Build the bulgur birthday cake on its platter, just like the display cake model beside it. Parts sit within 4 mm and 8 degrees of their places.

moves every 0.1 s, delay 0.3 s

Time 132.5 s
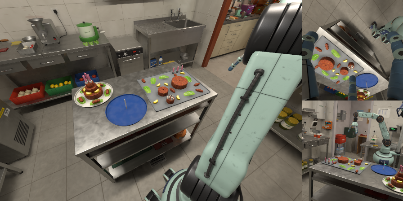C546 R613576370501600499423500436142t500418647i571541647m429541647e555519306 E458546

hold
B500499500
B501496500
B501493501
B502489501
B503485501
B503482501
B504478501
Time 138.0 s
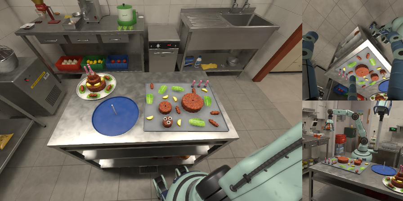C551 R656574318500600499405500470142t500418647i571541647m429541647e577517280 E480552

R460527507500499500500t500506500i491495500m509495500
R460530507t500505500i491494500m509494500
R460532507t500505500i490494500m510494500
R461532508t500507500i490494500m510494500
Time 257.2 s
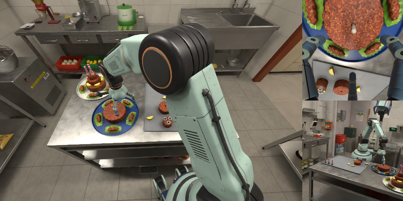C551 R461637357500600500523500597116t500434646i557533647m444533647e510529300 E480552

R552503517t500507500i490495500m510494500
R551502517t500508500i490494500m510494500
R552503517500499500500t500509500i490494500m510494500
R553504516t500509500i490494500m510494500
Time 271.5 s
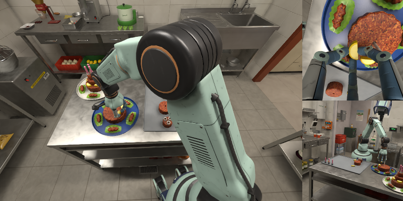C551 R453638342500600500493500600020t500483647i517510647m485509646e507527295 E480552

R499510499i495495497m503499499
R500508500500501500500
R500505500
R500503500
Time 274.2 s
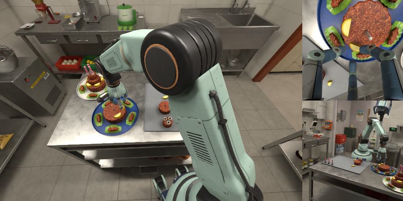C551 R455634355500600499458500591034t500475647i522512647m478513646e508530299 E480552

hold
hold
R500507498t500496500i504502500m496502500
R500514497500499500500
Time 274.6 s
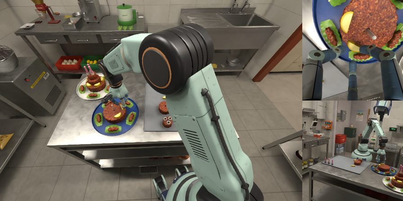C551 R456636356500600500454500589034t500475647i522512647m478513646e507531300 E480552

R500515497
R501512498
R501509499
R500506500
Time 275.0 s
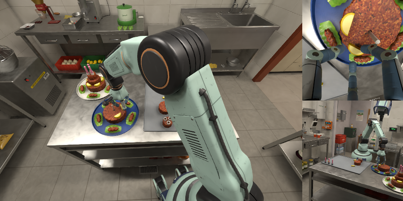C551 R456640355500600500453500588042t500471647i525514647m475515646e507532301 E480552

R500503500
hold
hold
Rt500506500i495498500m504497500
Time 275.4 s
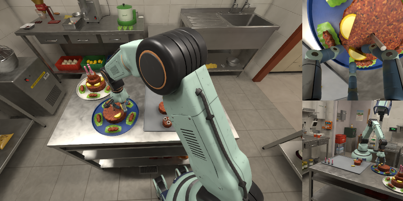C551 R456643355500600500453500588043t500471647i526514647m475515646e506533302 E480552

hold
Rt500506500i495498500
Rt500506500i495497500m504498500
Rt500506500i495497500m504498500
Rt500506500i495497500m504498500
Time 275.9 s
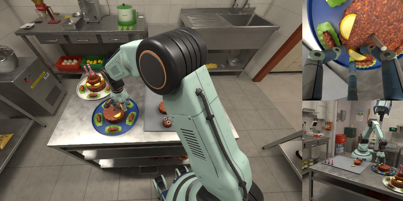C551 R456643355500600500453500588033t500477647i521513647m478513646e506533302 E480552

Rt500506500i495497500m504498500
Rt500506500i495497500m504498500
Rt500502499i499499499m502499500
Rt500504498i495497497m504497498
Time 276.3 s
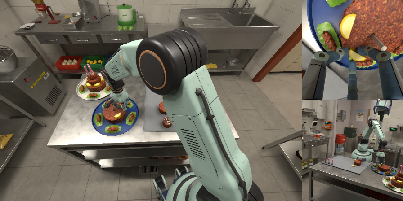C551 R456643355500600500453500588022t500483647i517510647m482510647e506533302 E480552

hold
hold
R500499500m504498498
R500494500m505499498
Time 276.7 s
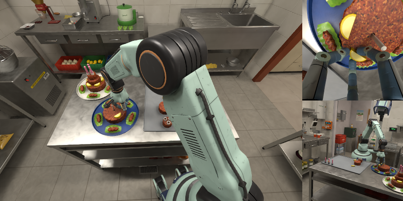C551 R456643355500600500453500588019t500485647i515509647m483510647e506533302 E480552

R499489499500501500500
R500488499500504500500
R501489499500508500500
R501493500500510500500
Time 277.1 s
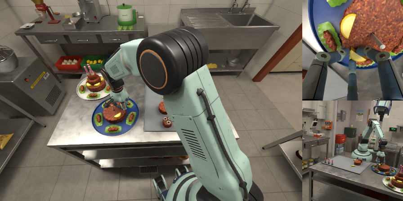C551 R456640355500600500454500589019t500485647i515509647m483510646e507532301 E480552

R500498500500509500500
R500500500500505500500
hold
hold
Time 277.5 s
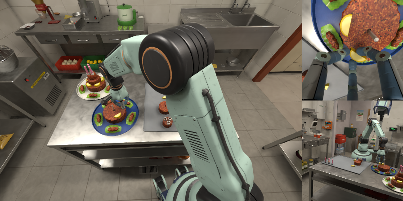C551 R456638354500600500466500594019t500485647i515509647m483510646e508531300 E480552

R500505499499496503500
R501510498499491505500
R502511498499492504500
R501509499499495503500
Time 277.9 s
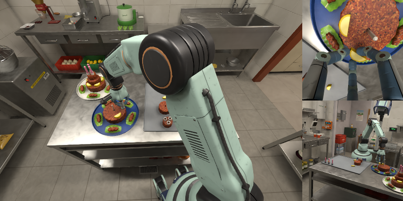C551 R456639354498600499464500593019t500485647i516509647m483510646e508531300 E480552

R500506500
R500503500
hold
hold
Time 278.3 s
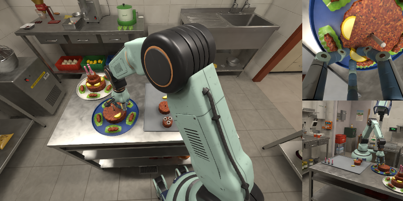C551 R456642354494600498457499590019t500485647i516509647m483510646e508531301 E480552

Rt500502499i497499499m503499499
Rt500501500i499500500m501500500
Rt500499500i501501500m499501500
Rt500497500i503501500m497502500
Rt500494500i504502500m496503500
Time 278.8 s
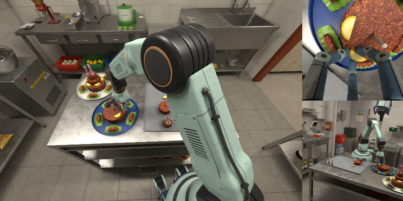C551 R456643354494600498457499590020t500485647i516510647m482510647e508531301 E480552

Rt500490500i506503500m494504500
Rt500492500i504502500m497501500
Rm499500500
R500499500t500499500m501499500
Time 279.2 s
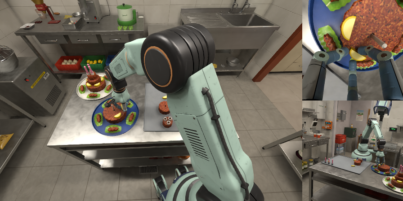C551 R456643354494600498457499590030t500479647i520511647m479513647e508531301 E480552

R501491500
R505483502
R519484509
R532490516500500499500
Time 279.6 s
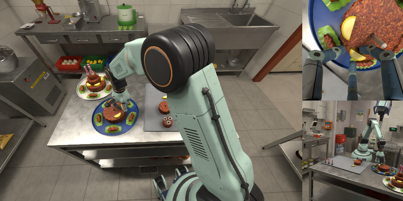C551 R457641354494600498457499590035t500475647i522513647m478513647e509530301 E480552

R540497520
R542501522501500499500
R544503523501500498500
R543504523
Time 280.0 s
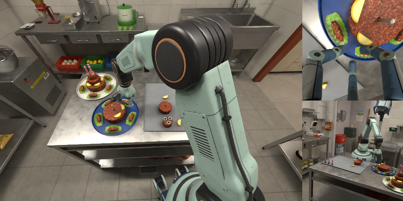C551 R468637359494600498457499590035t500475647i522513647m478513647e515527301 E480552

R544505523500500498500
R544506523
R544506522501500498500
R545507522
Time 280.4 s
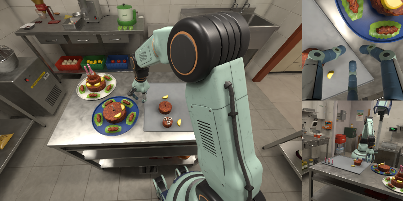C551 R488638369496600498457500590035t500475647i522513647m478513647e522528305 E480552

R543508521501500498500
R541509520
R535509519501500498500
R529510516
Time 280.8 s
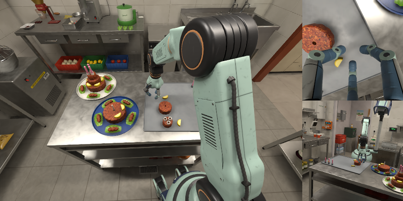C551 R507641379498600499457500590035t500475647i522513647m478513647e528530310 E480552

R521511511
R513510507
R506507503
hold
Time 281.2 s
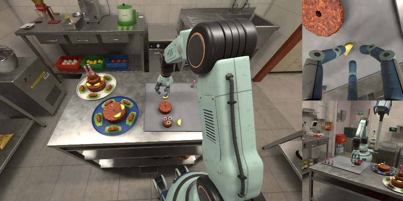C551 R520646385499600500456500590035t500475647i522513647m478513647e533533315 E480552

hold
hold
R501507499t500494500i505503500m495503500
R502514499
R502515500
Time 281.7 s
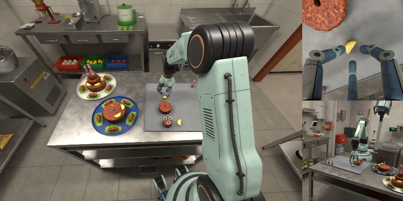C551 R522647386500600500457500590035t500475647i522513647m478513647e533534316 E480552

R501513500
R500509500
R499506500
hold
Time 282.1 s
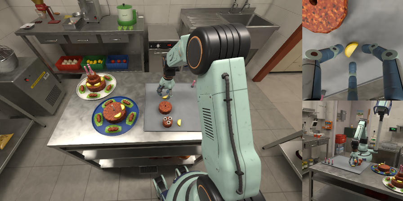C551 R523653386500600500457500590046t500469647i527515647m473515647e533537318 E480552

R500501500
hold
hold
Rt500506500i495497500m505497500
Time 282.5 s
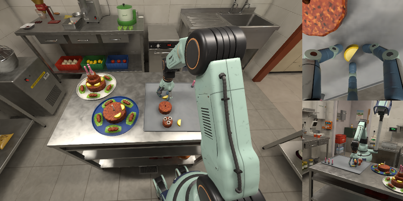C551 R522655386500600500457500590046t500469647i527515647m473516647e533537319 E480552

hold
Rt500506500i495497500
Rt500506500i495497500m505497500
Rt500506500i495497500m505497500
Rt500506500i495497500m505497500
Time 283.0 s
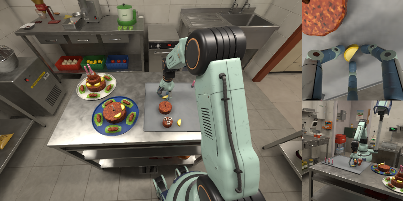C551 R522655386500600500457500590036t500475647i523513647m477513647e533537319 E480552

Rt500501499i499499499m505497499
Rm505496499
Rm503498499
Rt500507498i494496498m503498498
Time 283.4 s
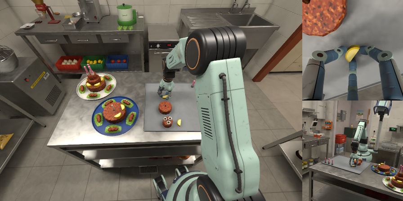C551 R522655386500600500457500590028t500478648i519511648m481511647e533537319 E480552

Rt500508498
hold
R499495499500501499500t500505498i497496499m502496499
R496487498i499497500
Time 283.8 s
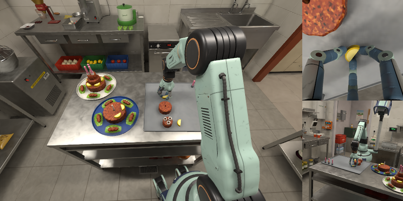C551 R522655386500600500457500590025t500479647i517511646m484511646e533537319 E480552

R487482493500504500500
R473481486500509500500
R462481479500513500500
R456481476500514500500
